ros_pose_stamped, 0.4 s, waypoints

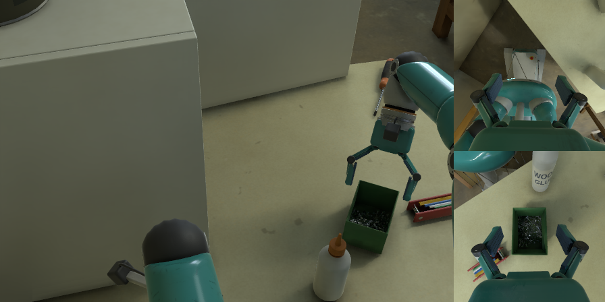R 340 -518 836, -12 65 -75, 98 19 1, 96. L 437 -45 941, 0 0 -100, 0 -100 0, 96. Camera 203 215 1701, 37 -57 -73, -85 -53 -1
right_pose: {position: {x: 0.3398, y: -0.5178, z: 0.8362}, orientation: {x: -0.592, y: -0.723, z: -0.229, w: 0.272}}
right_gripper: {position: 0.0960}
left_pose: {position: {x: 0.4367, y: -0.0451, z: 0.9406}, orientation: {x: 1.000, y: 0.000, z: -0.001, w: 0.000}}
left_gripper: {position: 0.0960}

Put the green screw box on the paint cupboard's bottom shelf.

right_pose: {position: {x: 0.3390, y: -0.5084, z: 0.7784}, orientation: {x: -0.583, y: -0.694, z: -0.273, w: 0.322}}
left_pose: {position: {x: 0.4368, y: -0.0452, z: 0.9406}, orientation: {x: 1.000, y: 0.000, z: -0.001, w: 0.000}}
